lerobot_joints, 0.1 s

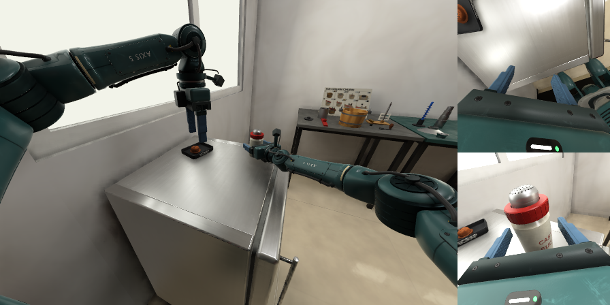R joints 88 7 -110 47 -29 -11 -46, 778 17 903, 86 49 -14, 50 -87 0, 93. L joints 122 30 -99 73 -65 106 -5, 504 183 1052, -1 1 -100, -76 -65 0, 75. Torso joints 252. Base. Camera 119 17 1208, 87 17 -47, 19 -98 0
{"right_j1.pos": 88.0, "right_j2.pos": 7.2, "right_j3.pos": -109.7, "right_j4.pos": 46.8, "right_j5.pos": -29.3, "right_j6.pos": -11.2, "right_j7.pos": -46.4, "right_grip.pos": 85, "left_j1.pos": 122.3, "left_j2.pos": 30.4, "left_j3.pos": -98.9, "left_j4.pos": 73.4, "left_j5.pos": -65.3, "left_j6.pos": 105.7, "left_j7.pos": -5.0, "left_grip.pos": 68, "t1.pos": 252.1, "forward.pos": 0.0, "left.pos": 0.0, "turn_left.pos": 0.0}

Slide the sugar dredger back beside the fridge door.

{"right_j1.pos": 88.0, "right_j2.pos": 7.2, "right_j3.pos": -109.7, "right_j4.pos": 46.8, "right_j5.pos": -29.4, "right_j6.pos": -11.2, "right_j7.pos": -46.4, "right_grip.pos": 86, "left_j1.pos": 122.3, "left_j2.pos": 30.4, "left_j3.pos": -98.9, "left_j4.pos": 73.4, "left_j5.pos": -65.3, "left_j6.pos": 105.7, "left_j7.pos": -5.0, "left_grip.pos": 68, "t1.pos": 252.1, "forward.pos": 0.0, "left.pos": 0.1, "turn_left.pos": 0.0}
